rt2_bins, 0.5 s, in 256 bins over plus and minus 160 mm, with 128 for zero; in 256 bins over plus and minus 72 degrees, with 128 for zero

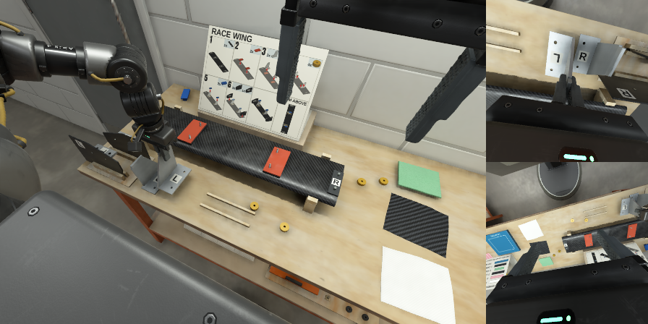R 315 22 542, 0 0 -100, 0 100 0, 110. L 418 450 130, 0 0 -100, 1 100 0, 6. Base. Head 26 52. Camera 117 33 679, 55 27 -79, 44 -90 0

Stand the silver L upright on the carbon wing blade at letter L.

0 128 128 128 128 128 128 0 130 129 134 128 128 128 255 128 128 128 128 128
